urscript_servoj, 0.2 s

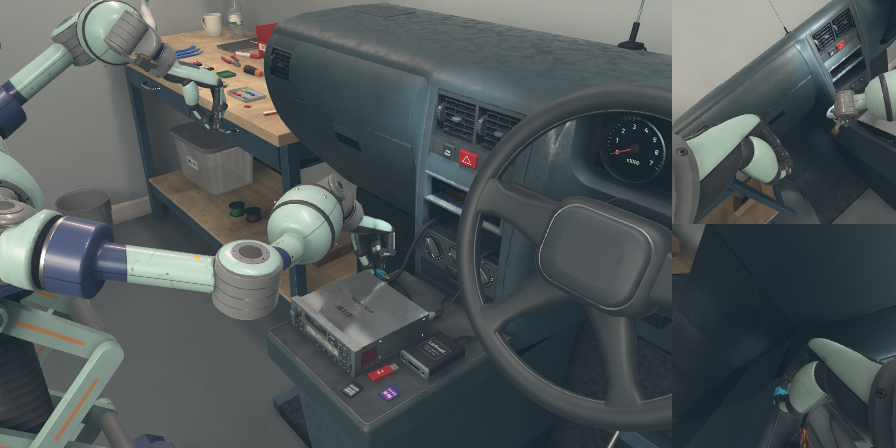R joints 75 41 -79 82 44 -68 38, 693 -289 15, 1 -26 -96, 100 6 -1, 3, tips 15 33 124, 16 58 126, 6 44 66, -10 41 58. L joints 115 18 -80 109 -104 92 -98, 476 -43 311, 10 -4 -99, -98 17 -10, 0, tips 14 -45 123, 20 -51 126, 6 -49 125, -12 -51 122. Torso joints 306. Camera 0 -1102 713, 51 71 -49, 80 -60 -2
servoj([1.3144, 0.7226, -1.3833, 1.4237, 0.7728, -1.1826, 0.6651]) # right
rq_move(247) # right
set_thumb([0.015, 0.033, 0.124]) # right
set_index([0.016, 0.058, 0.126]) # right
set_middle([0.006, 0.044, 0.066]) # right
set_ring([-0.010, 0.041, 0.058]) # right
servoj([2.0132, 0.3194, -1.3941, 1.9072, -1.8230, 1.6019, -1.7119]) # left
rq_move(255) # left
set_thumb([0.014, -0.045, 0.123]) # left
set_index([0.020, -0.051, 0.126]) # left
set_middle([0.006, -0.049, 0.125]) # left
set_ring([-0.012, -0.051, 0.122]) # left
set_torso([0.306])

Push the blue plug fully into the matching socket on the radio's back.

servoj([1.3129, 0.7114, -1.3830, 1.4285, 0.7650, -1.1927, 0.6772]) # right
rq_move(255) # right
set_thumb([0.016, 0.040, 0.122]) # right
set_index([0.017, 0.052, 0.123]) # right
set_middle([0.006, 0.044, 0.065]) # right
set_thumb([0.019, -0.071, 0.109]) # left
set_index([0.019, -0.033, 0.117]) # left
set_middle([0.005, -0.041, 0.120]) # left
